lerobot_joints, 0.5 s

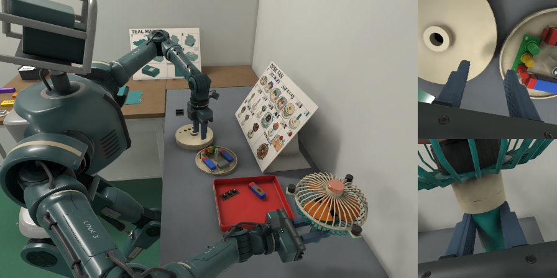R joints 92 56 -121 100 -38 -47 -46, 643 -280 127, 99 13 1, 13 -99 -1, 29. L joints 114 52 -116 121 99 -77 92, 384 206 81, -1 0 -100, 46 -89 -1, 43. Torso joints 305. Base. Camera 332 -642 673, 8 80 -59, 100 -10 1
{"right_j1.pos": 91.6, "right_j2.pos": 55.9, "right_j3.pos": -121.4, "right_j4.pos": 99.9, "right_j5.pos": -38.2, "right_j6.pos": -47.2, "right_j7.pos": -45.8, "right_grip.pos": 26, "left_j1.pos": 113.6, "left_j2.pos": 51.9, "left_j3.pos": -116.0, "left_j4.pos": 120.8, "left_j5.pos": 99.2, "left_j6.pos": -77.1, "left_j7.pos": 92.2, "left_grip.pos": 40, "t1.pos": 304.9, "forward.pos": 0.0, "left.pos": 0.0, "turn_left.pos": 0.0}

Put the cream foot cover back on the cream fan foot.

{"right_j1.pos": 91.7, "right_j2.pos": 55.9, "right_j3.pos": -121.4, "right_j4.pos": 100.0, "right_j5.pos": -38.0, "right_j6.pos": -47.2, "right_j7.pos": -45.9, "right_grip.pos": 0, "left_j1.pos": 116.9, "left_j2.pos": 66.1, "left_j3.pos": -121.2, "left_j4.pos": 126.2, "left_j5.pos": 95.0, "left_j6.pos": -79.2, "left_j7.pos": 83.9, "left_grip.pos": 40, "t1.pos": 304.1, "forward.pos": -0.2, "left.pos": 0.0, "turn_left.pos": 0.0}
